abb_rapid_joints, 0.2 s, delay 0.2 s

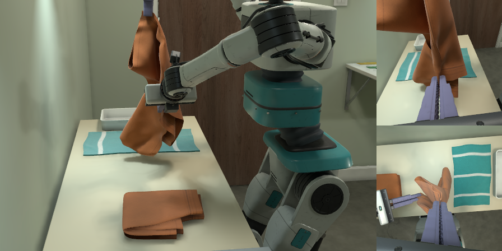R joints 147 6 -120 66 -33 98 62, 436 -42 1234, 5 -1 -100, -23 -97 0, 2. L joints 116 56 -135 119 -10 25 -92, 407 54 973, 8 -87 -49, -100 -9 0, 4. Torso joints 345. Base. Camera 512 1385 1344, -13 -94 -30, -99 13 0
T_ROB_R: MoveAbsJ [147.5,5.7,-119.8,65.7,-33.4,98.4,62.0], vmax, fine, tool0;
T_ROB_R: g_MoveTo 2.5;
T_ROB_L: MoveAbsJ [115.6,56.1,-135.2,118.7,-10.0,24.8,-92.1], vmax, fine, tool0;
T_ROB_L: g_MoveTo 3.7;
Set_torso [344.5];
Set_base [0.0,0.0,0.0];

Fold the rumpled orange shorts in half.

T_ROB_R: MoveAbsJ [150.0,5.8,-124.4,66.6,-29.9,97.6,73.3], vmax, fine, tool0;
T_ROB_R: g_MoveTo 1.3;
T_ROB_L: MoveAbsJ [125.3,57.0,-137.4,117.6,-22.7,32.9,-75.3], vmax, fine, tool0;
T_ROB_L: g_MoveTo 6.0;
Set_torso [342.6];
Set_base [-0.1,0.0,0.0];
